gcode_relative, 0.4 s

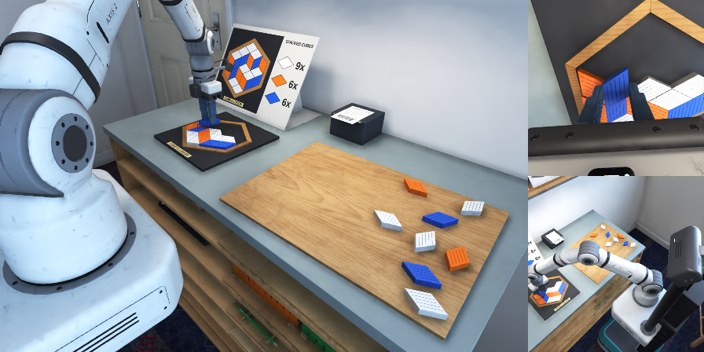R 556 417 53, 0 0 -100, 0 -100 0, 33. Base. Camera 36 -431 466, 55 63 -54, 74 -67 -2

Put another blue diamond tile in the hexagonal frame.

G91 G1 X0.2 Y-1.6 Z-3.5 A0.0 B0.0 C-0.5 S30.4
